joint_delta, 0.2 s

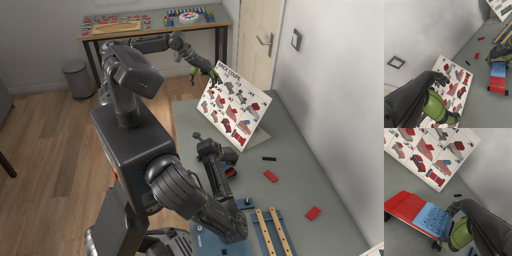R joints 28 16 -63 121 0 -99 63, 376 1 77, 2 4 -100, 100 5 2, 57, tips 15 10 124, 24 82 125, 5 82 124, -10 43 56, -22 42 51. L joints 113 73 -98 113 102 -64 1, 443 269 328, 0 0 -100, -77 64 0, 75, tips 15 -2 124, 24 -92 125, 6 -92 125, -10 -40 66, -21 -40 59. Torso joints 465. Base. Camera -133 -657 1061, 35 65 -68, 85 -52 -5

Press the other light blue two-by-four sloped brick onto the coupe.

R490507495485496520503485t504548485i498476495m500479495r500499500l501499500 L500499500498501500499499t500500500m500500500l500500500 B500500500
